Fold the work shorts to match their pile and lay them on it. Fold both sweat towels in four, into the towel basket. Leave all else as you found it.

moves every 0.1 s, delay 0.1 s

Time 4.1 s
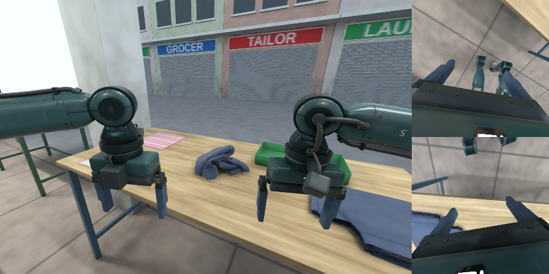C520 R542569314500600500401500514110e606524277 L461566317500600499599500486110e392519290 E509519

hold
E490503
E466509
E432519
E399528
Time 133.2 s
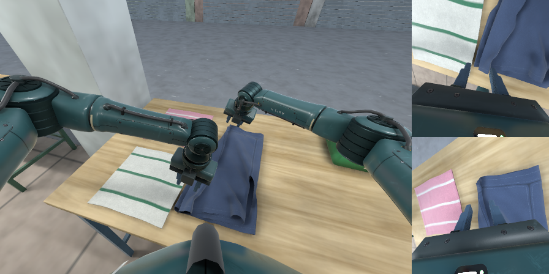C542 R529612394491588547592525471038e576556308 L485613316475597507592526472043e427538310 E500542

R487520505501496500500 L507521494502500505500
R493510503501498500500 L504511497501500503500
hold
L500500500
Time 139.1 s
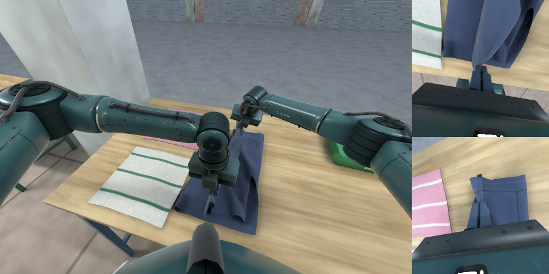C542 R539614392498589546596515475002e581555306 L505605308506600498596494471002e428540310 E500542

R521483494500501497500 L524475491497500489500
R521484493499500497500 L524476491496500489500
R521484493499500497500 L524475492496500489500
R520484494499501497500 L524475492497500490500
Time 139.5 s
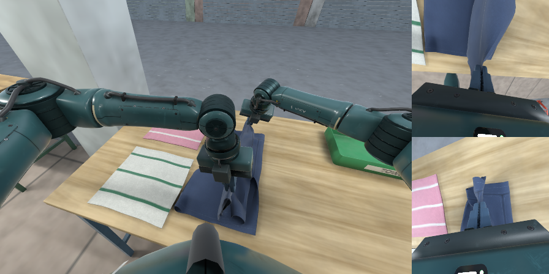C542 R548607390502589545596511474002e588551304 L515594305522597494593477472002e428540310 E500542

R520484494500501497500 L524475492497500489500
R521484494500501497500 L525475491496500489500
R522485493500501497500 L524476491496500489500
R523488492500501497500 L526479490497500489500e508500501
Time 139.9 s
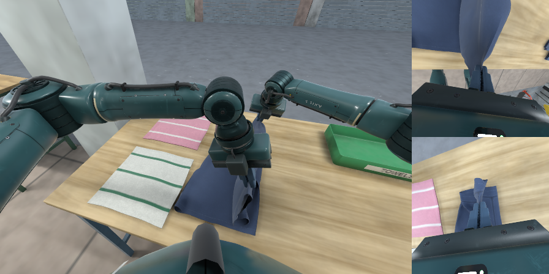C542 R557600387506589545596507473002e595548301 L525584302536593489589462473002e431539311 E500542

R525492492500501497500 L528484490497500489500e511502502
R528497492500501497500 L531490489497501490500e515504502
R528501491500501496500 L531494488497501491500
R524502492 L525496490497500493500
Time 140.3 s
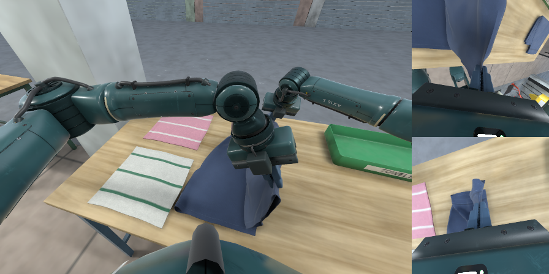C542 R567597383511589545596503472002e602546297 L537578297549586485582449474002e436540311 E500542

R518501494500500498500 L519497492498500494500
R509501498500500498500 L510499496
R503501500
hold
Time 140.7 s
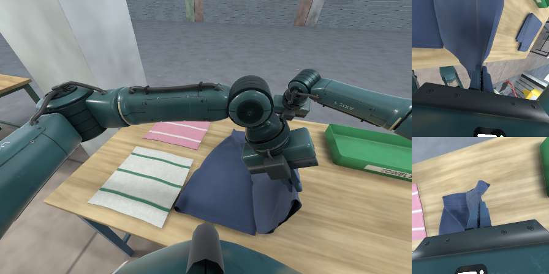C542 R573597381514589544596500472002e606546293 L544577295555582484579443476002e441542311 E500542

hold
hold
hold
hold
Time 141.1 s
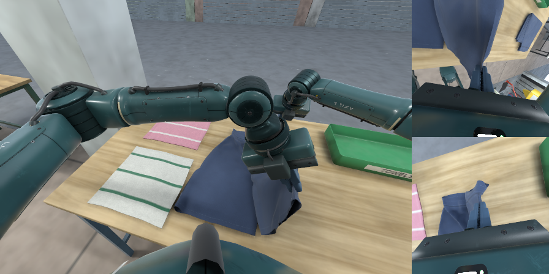C542 R574597381514589544596499471002e606546293 L544577295554582484579443476002e441542311 E500542

hold
hold
hold
hold
